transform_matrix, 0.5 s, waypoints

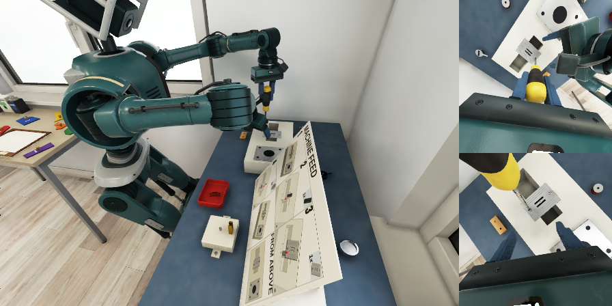R 482 21 100, 37 34 -86, 67 -74 0, 80. L 518 63 228, 0 0 -100, -99 -16 0, 29. Base. Camera 316 -705 577, 4 79 -62, 99 -10 -7
right matrix: 0.640 0.673 0.371 0.482 0.581 -0.740 0.339 0.021 0.503 -0.002 -0.864 0.100; gripper: 0.080
left matrix: 0.164 -0.986 0.000 0.518 -0.986 -0.164 -0.002 0.063 0.002 0.000 -1.000 0.228; gripper: 0.029
base: 0.000 0.000 0.000

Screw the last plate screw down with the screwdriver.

right matrix: 0.640 0.673 0.371 0.482 0.581 -0.740 0.339 0.021 0.503 -0.002 -0.864 0.099
left matrix: 0.982 -0.190 0.001 0.519 -0.190 -0.982 0.001 0.062 0.001 -0.001 -1.000 0.229; gripper: 0.000
